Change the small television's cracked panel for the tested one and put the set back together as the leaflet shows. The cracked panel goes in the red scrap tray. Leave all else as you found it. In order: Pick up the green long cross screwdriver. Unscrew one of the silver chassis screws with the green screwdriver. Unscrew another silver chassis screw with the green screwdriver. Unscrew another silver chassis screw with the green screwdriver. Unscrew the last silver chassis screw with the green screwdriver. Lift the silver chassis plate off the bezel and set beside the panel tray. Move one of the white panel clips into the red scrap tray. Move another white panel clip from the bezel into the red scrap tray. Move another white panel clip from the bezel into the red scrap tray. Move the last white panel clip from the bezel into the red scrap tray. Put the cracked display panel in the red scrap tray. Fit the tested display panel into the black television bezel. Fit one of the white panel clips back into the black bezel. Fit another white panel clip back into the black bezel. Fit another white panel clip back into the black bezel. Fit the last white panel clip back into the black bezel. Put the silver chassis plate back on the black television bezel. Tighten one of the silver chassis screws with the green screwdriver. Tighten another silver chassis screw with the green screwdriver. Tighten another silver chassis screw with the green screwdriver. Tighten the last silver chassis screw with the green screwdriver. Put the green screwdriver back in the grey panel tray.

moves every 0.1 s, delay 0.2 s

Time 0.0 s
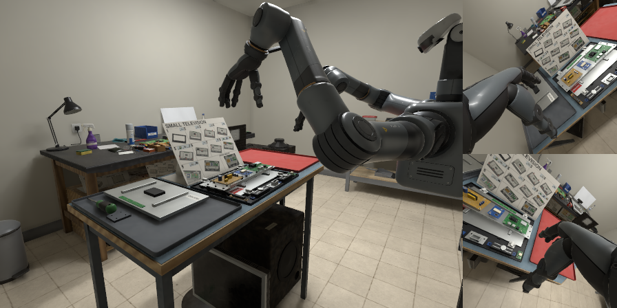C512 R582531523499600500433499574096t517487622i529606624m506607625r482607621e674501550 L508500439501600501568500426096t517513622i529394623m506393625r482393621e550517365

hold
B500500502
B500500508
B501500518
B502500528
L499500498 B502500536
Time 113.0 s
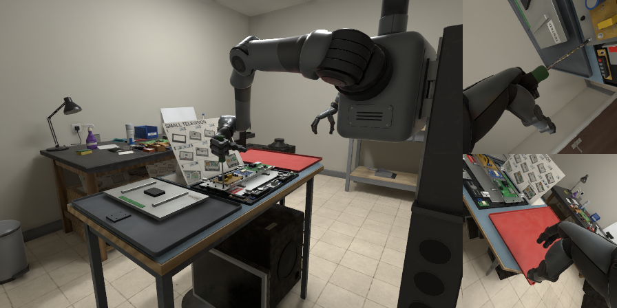C512 R625543594499600499402499522063t516507623i527586625m506586625r484586621e692471521 L498545465554525420584478549028t516506624i524462569m506461566r487463559e511466450

L499501500500499500500
hold
hold
L500499500
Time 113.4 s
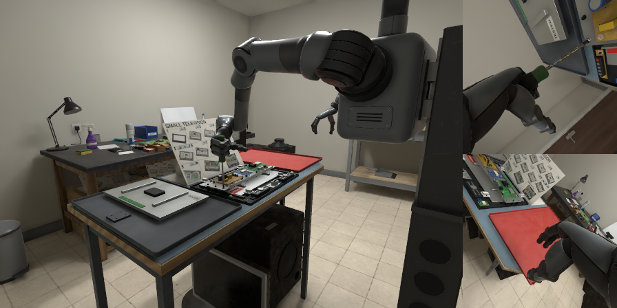C512 R625543594499600499402499522063t516507623i527586625m506586625r484586621e692471521 L499544465559525423581478554028t516506624i524462569m506461566r487463559e513467452

L500498500
L500496500
L499494500500501501500
L497496498500508501500e504491502
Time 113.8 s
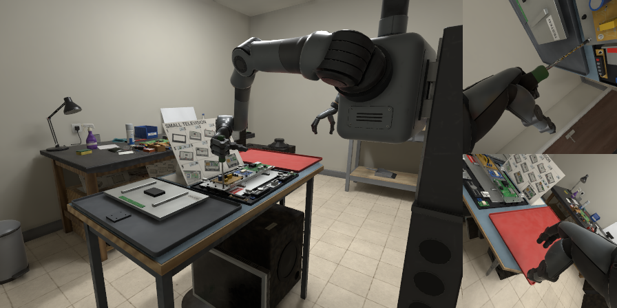C512 R625543594499600499402499522063t516507623i527586625m506586625r484586621e692471521 L499544465559525423581477554028t516506624i524462569m506461566r487463559e513466451

L495498497500514500500e506488503
L495499497500517500500
L494499496500519500500
L493499496501519500500
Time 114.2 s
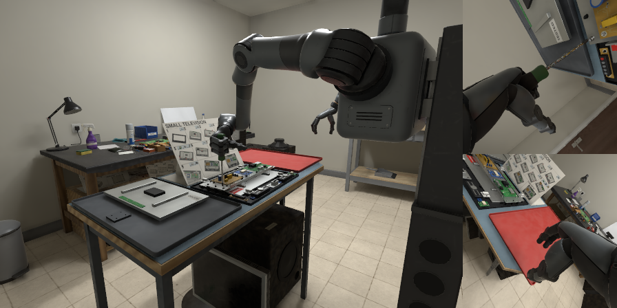C512 R625543594499600499402499522063t516507623i527586625m506586625r484586621e692470521 L497543464550525417586478545028t516506624i524462569m506461566r487463559e514463452

L492499497501519500500
L492499498500519500500
L492499499500518501500
L492500500500518500500e507486500
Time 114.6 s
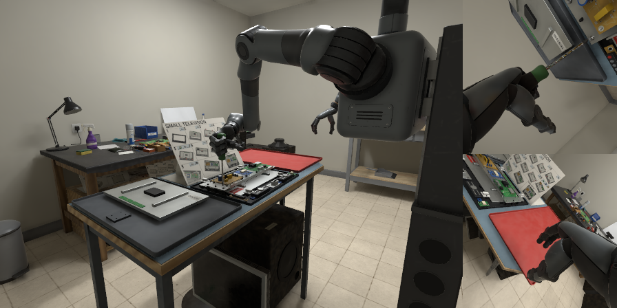C512 R625543594499600499402499522063t516507623i527586625m506586625r484586621e692470521 L493542462524525406596478519028t516506624i524462569m506461566r487463559e516457452

L492500500501519500500e508486500
L492499500501519500500
L493499500500518500500
L492499501500518500500e495491492
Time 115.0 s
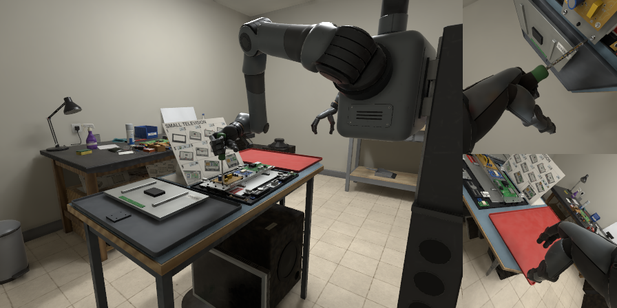C512 R625543594499600499402499522063t516507623i527586625m506586625r484586621e692470521 L488542462497525403597478491028t516506624i524462569m506461566r487463559e518452452

L492500502501519500500e490493489
L492501503501519500500e487496487
L493500503500518500500e488497487
L494501503500518500500e486499485
